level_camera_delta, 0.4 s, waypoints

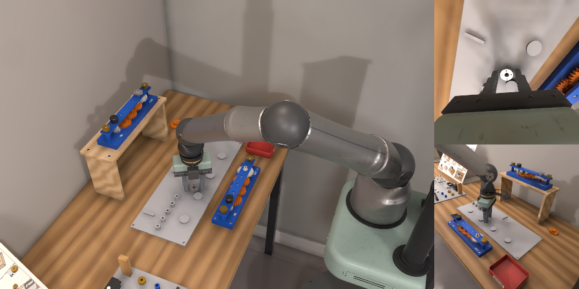R -86 1009 913, 0 100 0, 99 0 13, 38. Camera 1025, -1 67 74, 100 2 0

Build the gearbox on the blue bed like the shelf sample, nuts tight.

R500500501500500500462
